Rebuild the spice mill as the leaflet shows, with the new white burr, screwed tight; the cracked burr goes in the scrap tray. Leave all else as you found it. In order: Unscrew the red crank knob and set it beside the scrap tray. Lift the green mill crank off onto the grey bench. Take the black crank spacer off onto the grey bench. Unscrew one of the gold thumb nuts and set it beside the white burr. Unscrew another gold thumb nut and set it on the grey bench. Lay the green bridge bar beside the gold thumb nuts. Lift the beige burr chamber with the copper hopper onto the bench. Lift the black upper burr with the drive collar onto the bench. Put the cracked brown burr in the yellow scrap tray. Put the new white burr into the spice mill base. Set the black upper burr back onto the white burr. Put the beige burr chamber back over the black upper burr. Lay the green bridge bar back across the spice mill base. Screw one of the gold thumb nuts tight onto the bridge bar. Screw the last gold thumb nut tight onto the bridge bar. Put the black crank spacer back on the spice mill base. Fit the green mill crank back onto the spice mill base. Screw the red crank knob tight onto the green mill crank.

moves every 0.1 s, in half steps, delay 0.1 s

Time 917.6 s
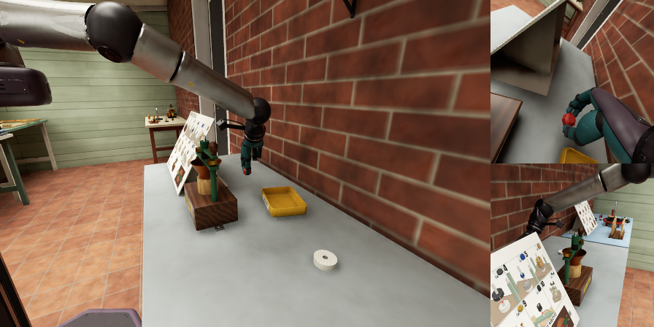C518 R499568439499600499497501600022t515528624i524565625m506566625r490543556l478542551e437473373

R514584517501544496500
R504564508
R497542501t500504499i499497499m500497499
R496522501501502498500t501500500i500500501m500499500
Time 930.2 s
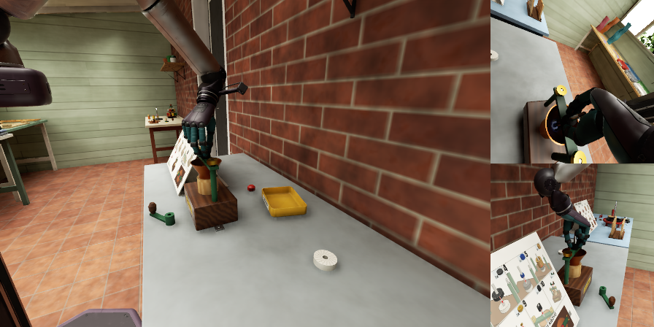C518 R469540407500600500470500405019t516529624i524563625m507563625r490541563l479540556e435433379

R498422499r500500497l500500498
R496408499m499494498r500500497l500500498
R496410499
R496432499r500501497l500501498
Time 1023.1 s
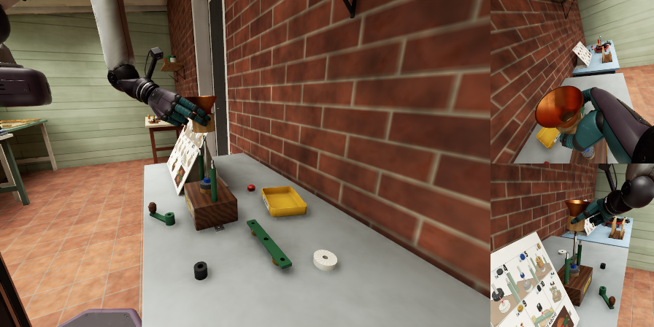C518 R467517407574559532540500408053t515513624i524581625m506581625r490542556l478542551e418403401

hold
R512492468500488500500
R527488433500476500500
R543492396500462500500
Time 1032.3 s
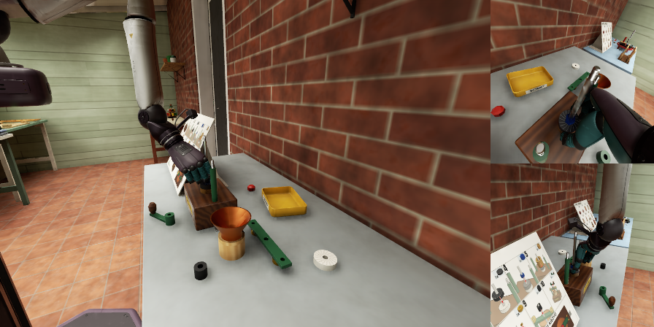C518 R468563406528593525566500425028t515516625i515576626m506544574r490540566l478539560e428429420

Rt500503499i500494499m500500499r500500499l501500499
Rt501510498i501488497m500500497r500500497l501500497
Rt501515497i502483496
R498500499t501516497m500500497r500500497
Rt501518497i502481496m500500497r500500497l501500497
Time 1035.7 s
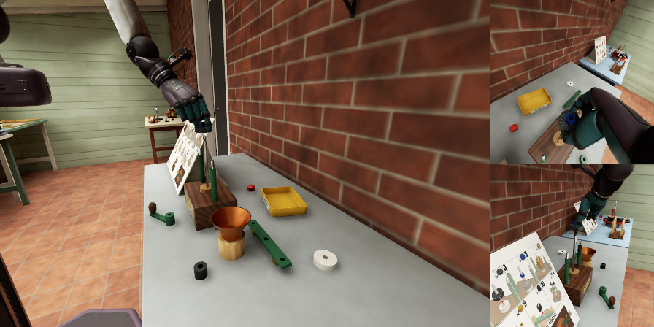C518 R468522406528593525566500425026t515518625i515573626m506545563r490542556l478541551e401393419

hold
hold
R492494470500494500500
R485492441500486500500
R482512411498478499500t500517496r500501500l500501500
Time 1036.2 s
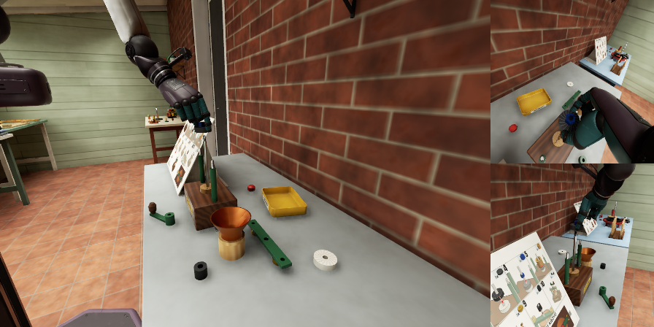C518 R468521405527593525567500426026t515518625i515573626m506545563r490542556l478541551e401393418

R480540402500472500500
R482574411500472500500
R484596424503472499500
R485608435503472499500
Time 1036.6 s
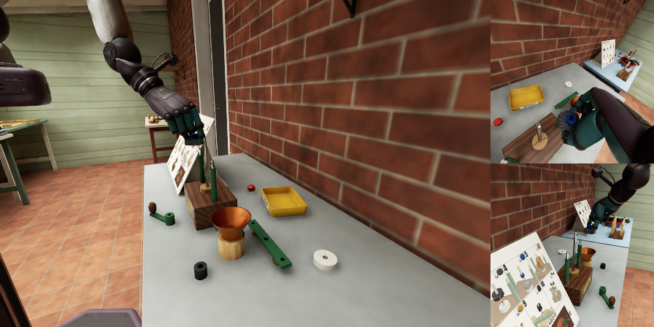C518 R465529389523593528577500437026t513518624i515573626m506545563r490543556l478542551e410395398

R485610435503474499500
R485612435502474501500
R485612435500474500500
R485614435500474500500
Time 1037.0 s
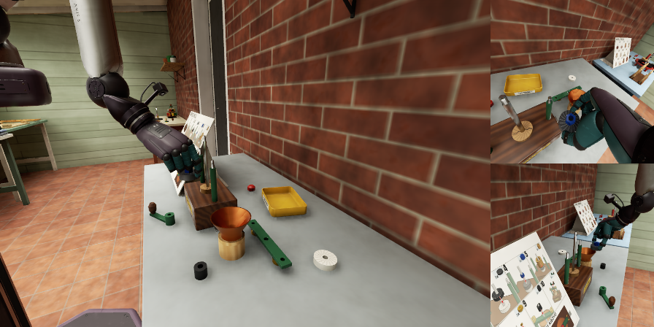C518 R463547378518593532586500449026t513518624i515573626m506545563r490543556l478542551e424411379

R485612435501474498500
R486610439501476498500t503518497
R486608445500480500500
R489600461500486500500
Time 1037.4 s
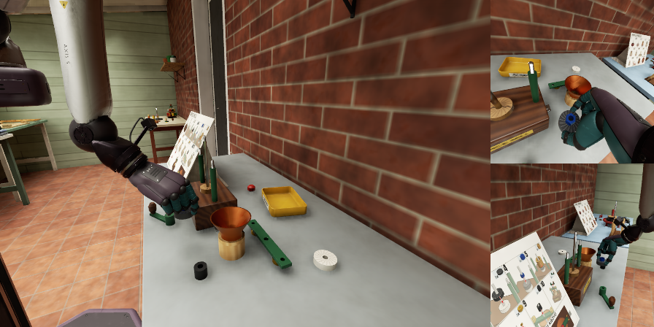C518 R461566368514593535593500463026t514518624i515573626m506545563r490543556l478542551e430430363

R493590477500490500500
R495568490
R497550497t501514498i502486497
R498528499t500505499i500495499
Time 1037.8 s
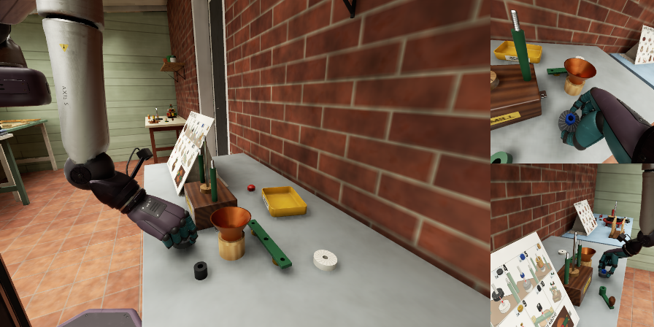C518 R460581364512593536595500468026t514518624i515573626m506545563r490543556l478542551e432446356

R498514499t500499500i500501500
Rt500497500i500503500
R497500501t500495500i500505500
Rt501489500i501514500m500499505r500498503l501498502
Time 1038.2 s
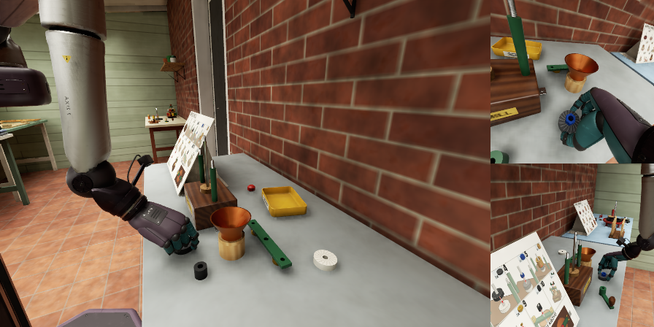C518 R460584364512593536595500468030t514515624i515575626m506545563r490543556l478542551e433450356

Rt501492500i501511500m500498507r500498506l500499503
Rt501496500i501506500m500498508r500499504l501498506
Rm500500506r500499503l500499503
Rt500501500m500501504r500500502l501498503
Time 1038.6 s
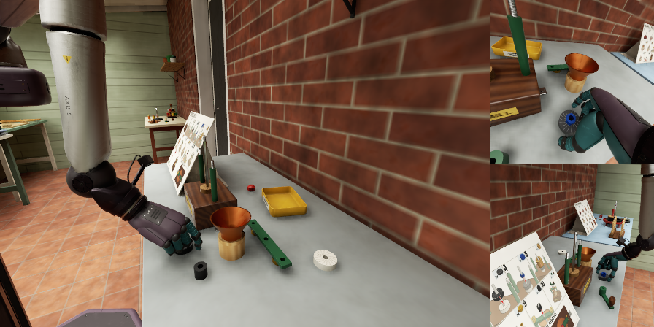C518 R460584364512593535595500468042t515507624i515586626m506543571r490541561l478540555e433450356

Rl501499503
R497498503r500500502
Rm500500501r500500502l500500502
Rr500500502
Rr500500502
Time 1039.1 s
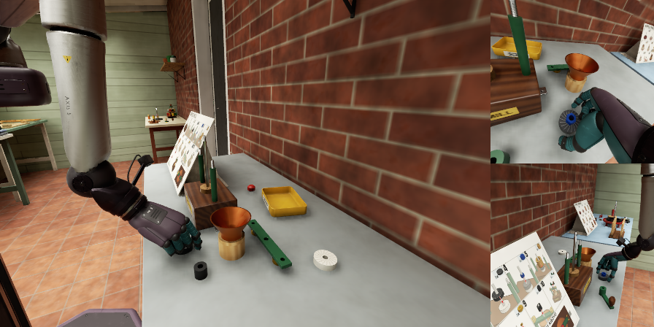C518 R459584364512593535595500468042t515508624i515586626m506544574r490541564l479539559e433450356

hold
hold
R498472499
R497446501
R498418514500506500500
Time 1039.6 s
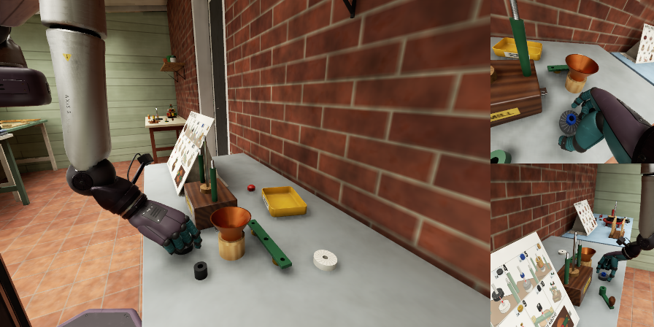C518 R459582364512593536595500468042t515508624i515586626m506544574r490541565l479539559e433449357

R496408532500514500500
R495408563500526500500
R495414591500538500500
R493422609500546500500
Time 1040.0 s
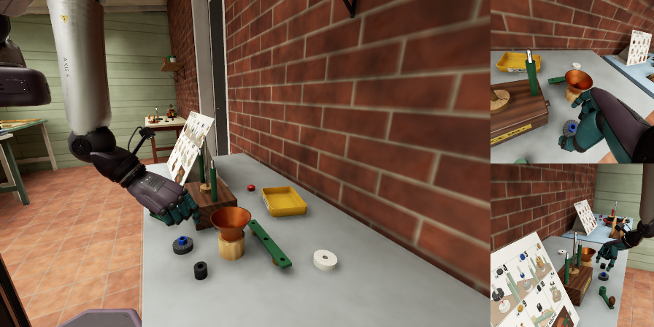C518 R460567370515593534591500459042t515508624i516586626m506544574r490541565l479539559e432435362

R493426617500550500500
R495430618500552500500
R497438616500550500500
R511476604500538500500
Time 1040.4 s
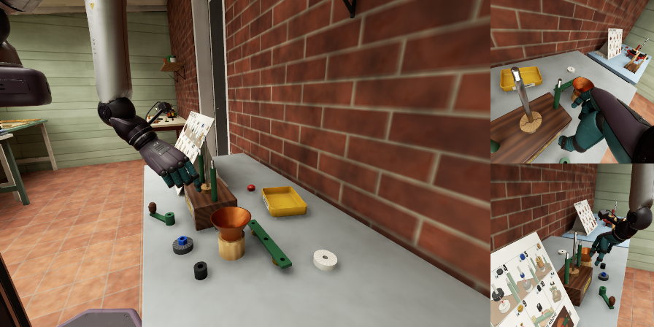C518 R460555389524593529576500435042t515508624i516586626m506544574r490541565l479539559e431423384

R528516586500524500500
R539544563
R541548544
R525534527
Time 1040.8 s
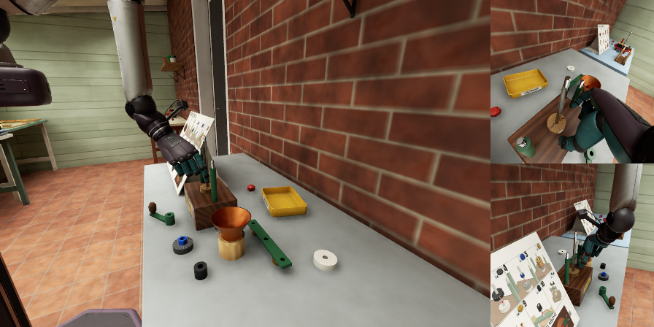C518 R464557403528593525566500425042t515508624i516586626m506544574r490541565l479539559e430422402

R513518512
hold
hold
hold
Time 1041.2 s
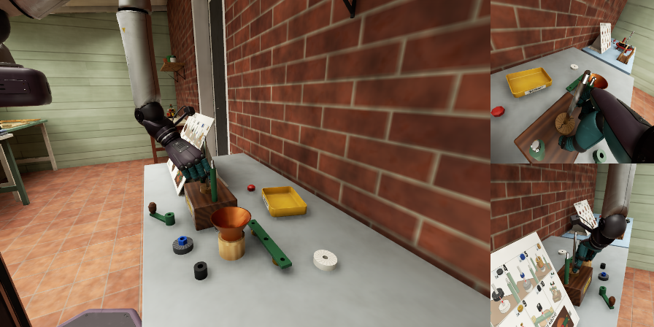C518 R467560406528593525566500425042t515508624i516586626m506544574r490541565l479539559e432426405

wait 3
R499498497
hold
hold
R500512500
R503526503
R505534506
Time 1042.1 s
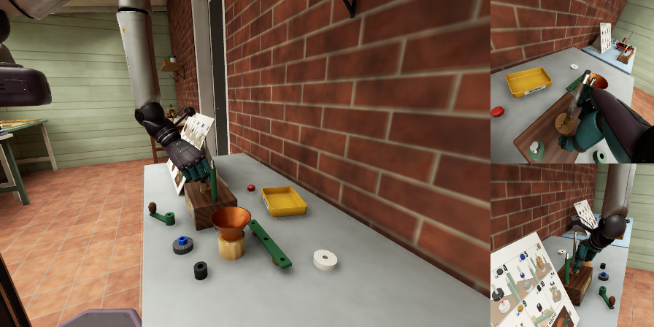C518 R467561405528593525566500425042t515508624i516586626m506544574r490541565l479539559e432427405

R505530506t500506500i500496499
R501522503t500512500i500490499
R500512500i499489500
Rt500510500i500488500
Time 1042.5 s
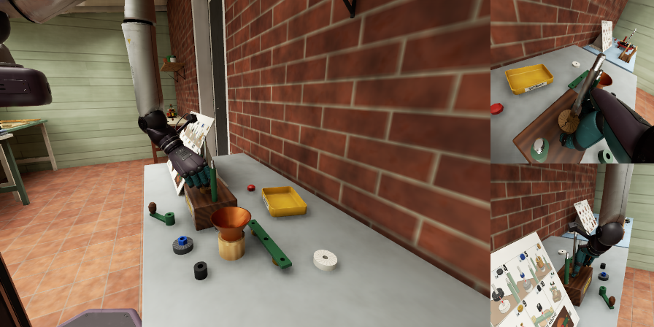C518 R468566406528593525566500425031t515515624i515579625m506544574r490541565l479539559e434432406

Rt500501500i500489500
Rt500501500i500497500
Rt501508498i501492498m500500498r500500498l500501499
Rt501517497i502487497m500500497r500500497l501500497
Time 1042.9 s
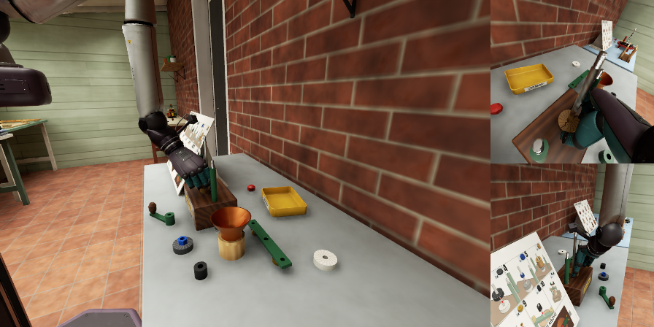C518 R468566406528593525566500425028t515516625i515574626m506544574r490541565l479539559e434433406

Rt501518497i502486497m500500497l501501497
R498490499t501519496i502483496m500500497r500500497
R498474499m500500497r500500497l501500498
R498450499m500500497l500500498
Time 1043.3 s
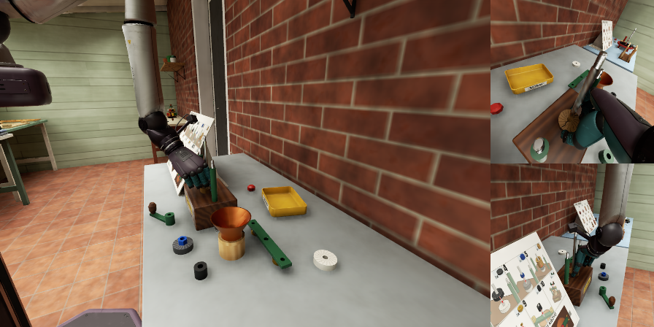C518 R468566406528593525566500425025t515519624i515574625m506544570r490541562l479540556e434433406

R498426499m500500497r500500497l500500498
R498406499
R497396501t501517497m500500497r499501497l500501498
R497392501
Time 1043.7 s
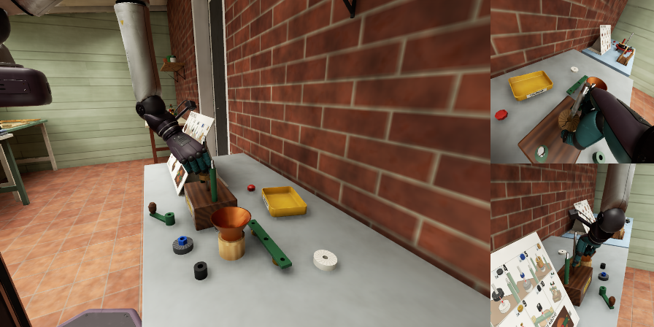C518 R468554406528593525566500425025t515519624i515574625m506544567r491541559l479540554e430422406

R497392501m500500497l500501498
R497392501
R498392499m500501498r500501499l500501499
R498400499e422418495
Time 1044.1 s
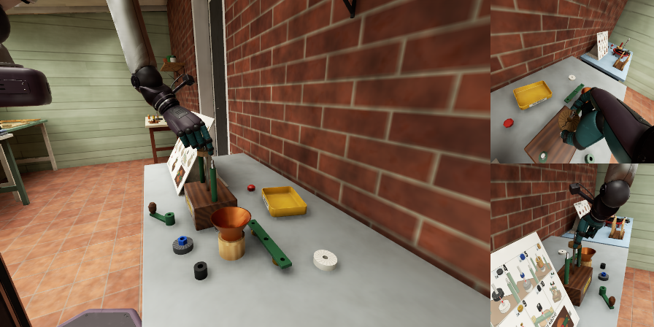C518 R468536406528593525566500425025t515519624i515574625m506544564r490541557l478541552e419406406

R498412499e428432494
R498436499e447452496
R498462499
Rt503518496r500501499
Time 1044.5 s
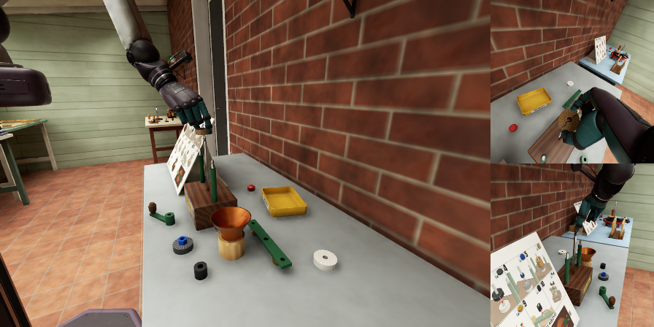C518 R468522407528593525566500425026t514519624i515574625m506545563r490542556l478542551e407393405

hold
hold
B500499500
B499490500
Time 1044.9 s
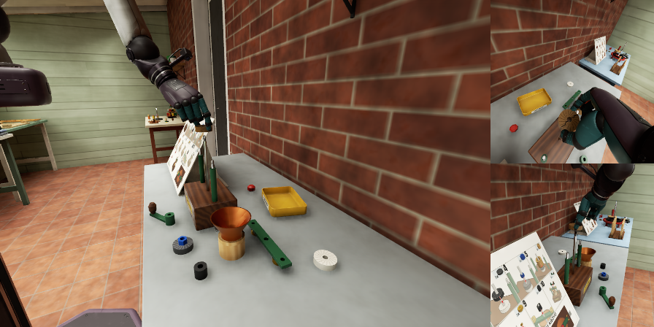C518 R468522407528593525566500425026t516519624i515574625m506545563r490543556l478542551e405392405

B496476500
B494463500
R505500489 B494459500
B496466500
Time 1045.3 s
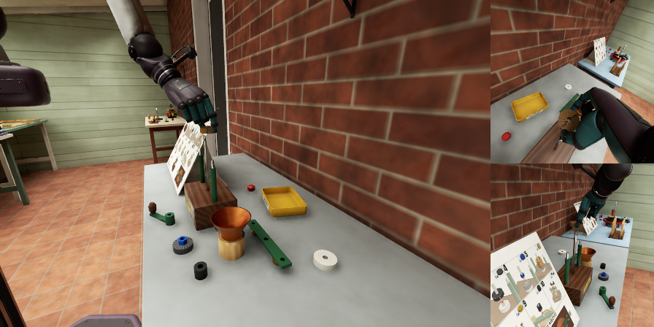C518 R474521398528593525566500425026t516519624i515574625m506545563r490543556l478542551e410392398

B498482500
hold
hold
hold
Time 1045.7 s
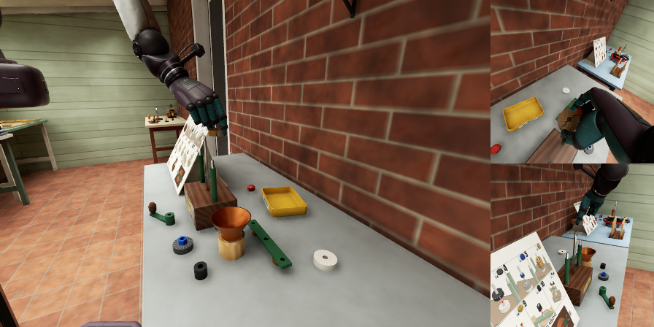C518 R479521392528593525566500425026t516519624i515574625m506545563r490543556l478542551e416392391

hold
hold
hold
hold
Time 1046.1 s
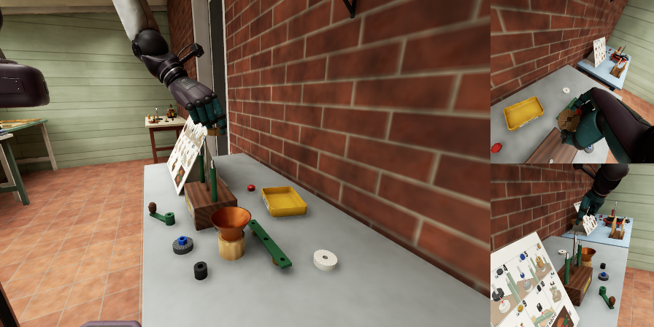C518 R479522392528593525566500425026t516519624i515574625m506545563r490543556l478542551e416392391

Rt501517496
hold
hold
R518520508500498500500
R540542519500496500500
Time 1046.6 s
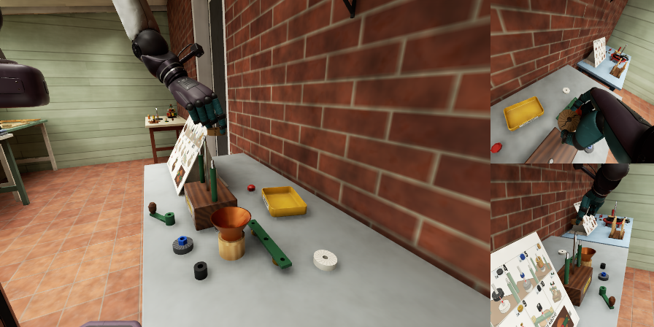C518 R479521393528593525566500425026t516519624i515574625m506545563r490543556l478542551e416392391

R564566528500494500500
R577580535500494500500
R583586536500492500500
R584588539500492500500
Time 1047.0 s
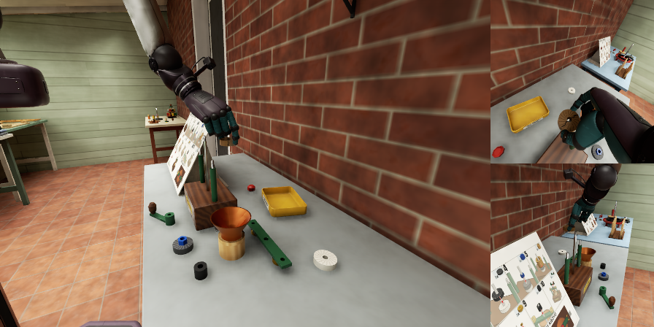C518 R488531397527593525568500427026t516519624i515574625m506545563r490543556l478542551e425401394

R584588539501492498500
R586588539501492498500
R586588539501492498500
R586588539500492500500
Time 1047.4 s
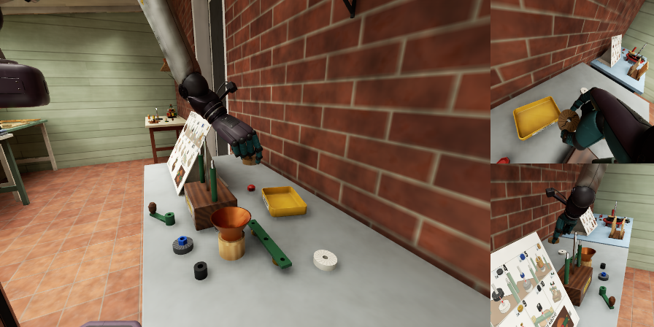C518 R502546403526593527572500430026t516519624i515574625m506545563r490543556l478542551e436417399

R586588539500492500500
R586588539501492498500
R586586539501492498500e525622520
R582580538501492498500e519620514
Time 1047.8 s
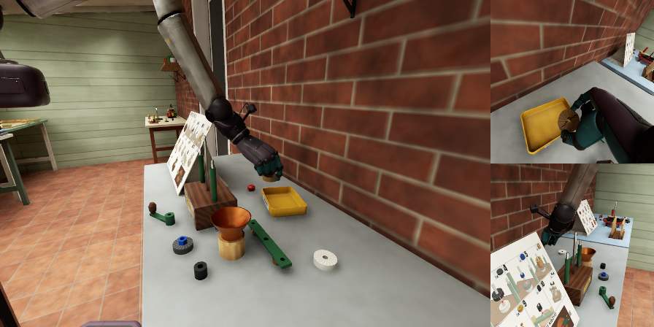C518 R517561410524593528575500434026t516519624i515574625m506545563r490543556l478542551e442436404

R558556529e513590506
Re505550506
hold
hold
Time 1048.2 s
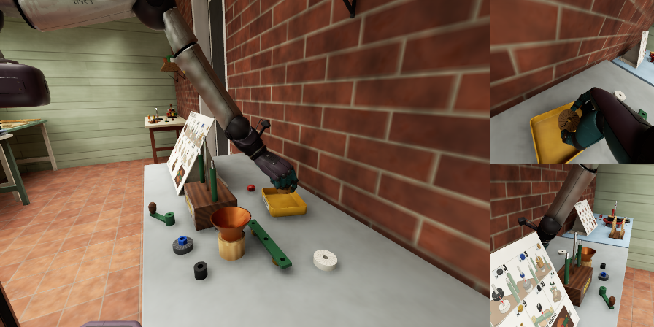C518 R528572415523593529577500436026t516519624i515574625m506545563r490543556l478542551e445452406

hold
hold
hold
R499516497
R499536496
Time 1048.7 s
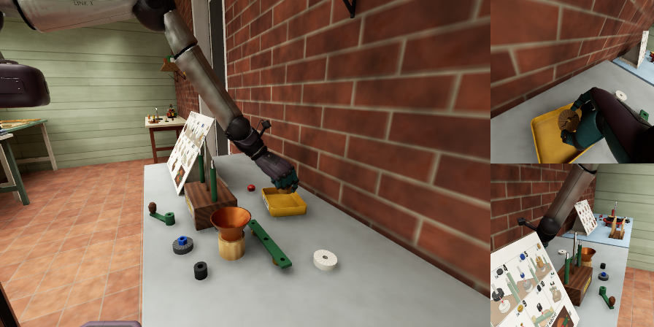C518 R528572415524593529577500436026t516519624i515574625m506545563r490543556l478542551e445452406

R497548495
R497548497
R498538499
R498530499500500500500t500513498i501487497
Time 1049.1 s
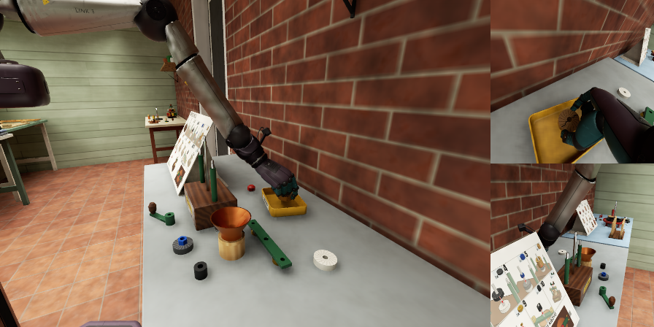C518 R528579415524593529577500436026t516519624i515574625m506545563r490543556l478542551e445459406

R498518499t500504499i500495499
R496510499t500499500i500501500
Rt500497500i500503500
Rt500496500i500505500
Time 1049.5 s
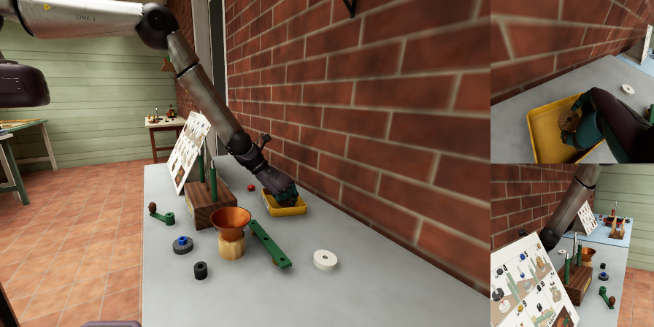C518 R528583415524593529577500436027t515517624i515574625m506545563r490543556l478542551e445463405

Rt500493500i500508500m500499505r500498504l500499501
Rt500493500i500508500m500498507r500499504l501498505
Rt500494500i500507500m500498508r500498507l500499504
Rt500498500i500505500m500500506l500499503
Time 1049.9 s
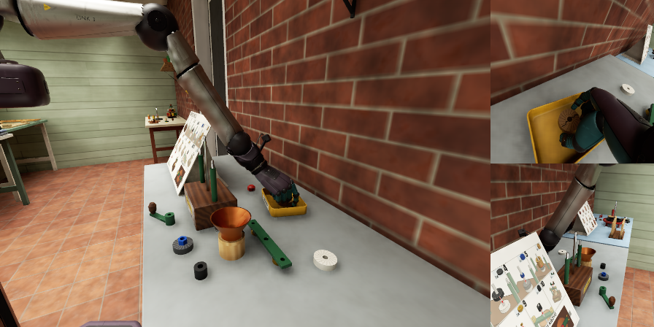C518 R528583415524593529577500436037t515511624i515582625m506543567r490541559l478540553e445463405

R499484497t500501500m500501504r500500504l500500502
R499460497i500501500m500501503r500500502
R500436485500502500500i500498500r500500502l501500502
R502424465500504500500i500497500
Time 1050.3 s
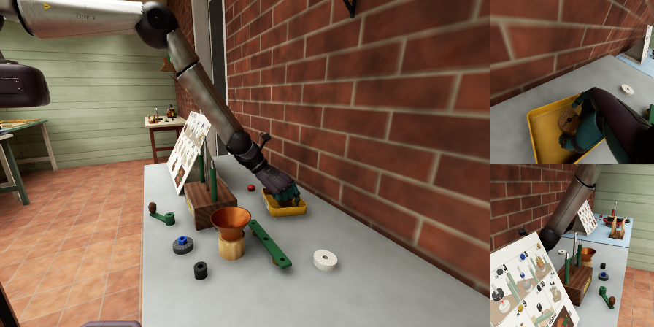C518 R528581415524593529577500436040t515510624i515586625m506544573r490541564l478540556e445461405

R506436433500510500500r500500502l500500502
R512462401500514500500t500499500
R515486377500518500500
R518500367500520500500
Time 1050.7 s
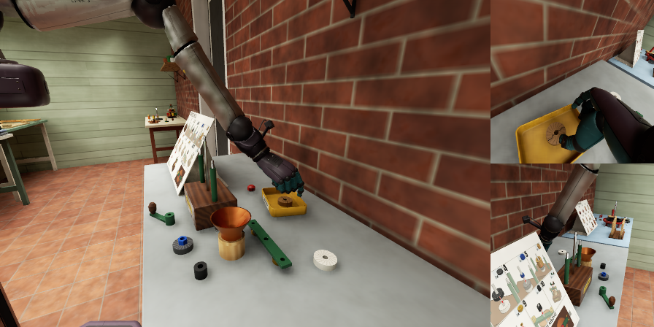C518 R530571406525593528574500433038t515511624i515584625m506544574r490541566l478540559e446451402

R519502366500520500500i500501500l501499501
R517502365500522500500
R516498362500522500500t500499500
R518498363500520500500
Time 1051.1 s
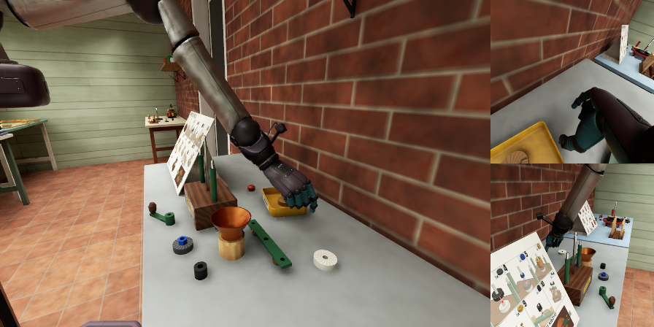C518 R533571384528593525566500425039t515510624i515584625m506544574r490541566l479539560e449452392

R518500363500520500500i500501500
R517504365498520499500
R514516387498518499500
R510534421498512499500
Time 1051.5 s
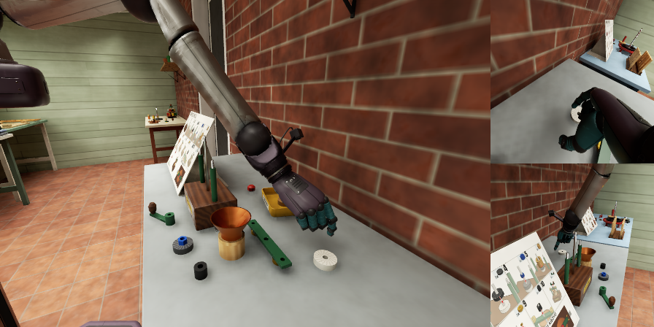C518 R537572361530593521556500417040t515509624i515585625m506544574r490541566l479539560e450455379

R503540457500508500500
hold
R498510493
hold
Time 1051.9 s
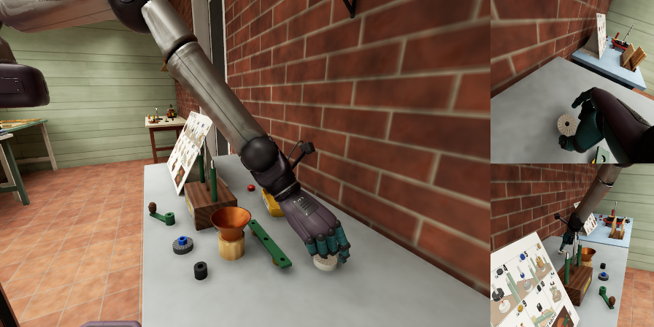C518 R538577351531593519552500414041t515509624i515585625m506544574r490541566l479539560e450462371

hold
hold
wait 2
R497496503
hold
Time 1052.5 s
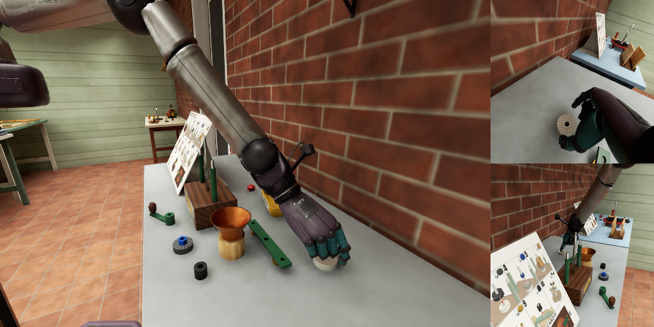C518 R538578350532593519551500414041t515509624i515585625m506544574r490541566l479539560e450462371

hold
hold
R497512501
R499524502
R497534501
